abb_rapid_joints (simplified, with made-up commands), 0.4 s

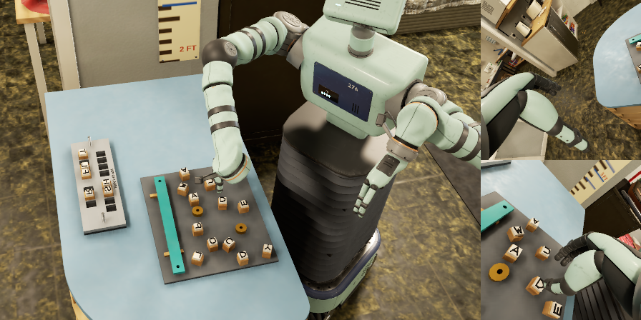R joints 117 29 -113 70 -98 126 -37, 510 -107 103, 0 0 -100, -70 -72 0, 34, tips 13 16 104, 18 63 106, 3 63 105. L joints 89 89 -37 116 124 -112 87, 484 284 336, 0 0 -100, -100 0 0, 81, tips 13 10 103, 18 -89 104, 3 -90 105. Torso joints 184. Base. Camera 1359 541 1308, -57 -39 -72, -63 77 8
T_ROB_R: MoveAbsJ [117.4,28.7,-112.7,70.3,-97.9,125.8,-37.4], v10, fine, tool0;
T_ROB_R: g_MoveTo 34.3;
T_ROB_R: Set_thumb [13.0,16.1,104.5];
T_ROB_R: Set_index [18.2,62.7,105.6];
T_ROB_R: Set_middle [3.3,63.1,105.0];
T_ROB_L: MoveAbsJ [88.7,88.8,-37.4,115.6,124.0,-112.2,86.8], v10, fine, tool0;
T_ROB_L: g_MoveTo 80.6;
T_ROB_L: Set_thumb [12.7,10.3,103.3];
T_ROB_L: Set_index [17.8,-89.0,104.3];
T_ROB_L: Set_middle [3.4,-89.5,105.2];
Set_torso [183.6];
Set_base [0.0,0.0,0.0];

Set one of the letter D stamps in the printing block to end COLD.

T_ROB_R: MoveAbsJ [116.2,27.8,-110.9,71.1,-97.2,125.0,-33.0], v50, fine, tool0;
T_ROB_R: g_MoveTo 34.4;
T_ROB_R: Set_thumb [13.1,15.8,104.5];
T_ROB_R: Set_index [18.2,62.8,105.5];
T_ROB_R: Set_middle [3.3,63.0,105.8];
